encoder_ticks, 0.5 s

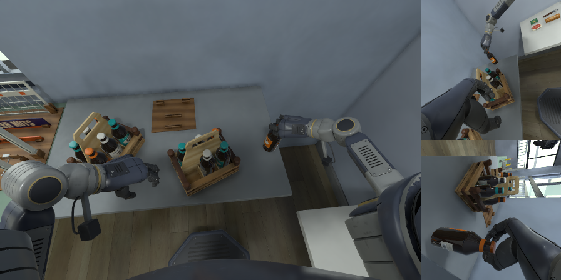R joints 87 46 -97 76 104 -48 -138, 504 -314 201, 71 -1 -71, 0 100 -1, 19, tips 15 28 124, 24 64 126, 6 61 125, -10 40 59, -21 39 54. L joints -61 -31 64 138 55 -89 -34, 273 151 333, -1 0 -100, -53 85 0, 42, tips 15 -18 124, 24 -75 125, 6 -75 125, -10 -41 66, -21 -40 60. Torso joints 831. Base. Head -6 60. Camera 99 -8 855, 49 -5 -87, -10 -99 0
3037,2572,939,2912,3231,1507,483,19,15,28,124,24,64,126,6,61,125,-10,40,59,-21,39,54,1351,1692,2779,3621,2676,1030,1659,42,15,-18,124,24,-75,125,6,-75,125,-10,-41,66,-21,-40,60,831,0,0,2048,1983,2732

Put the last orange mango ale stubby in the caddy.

3050,2625,934,2988,3227,1508,563,5,17,54,115,22,50,121,5,50,119,-10,41,57,-21,40,52,1352,1691,2778,3621,2677,1031,1659,42,16,-18,124,24,-76,126,6,-75,125,-10,-41,65,-21,-40,60,831,0,0,2048,1982,2732
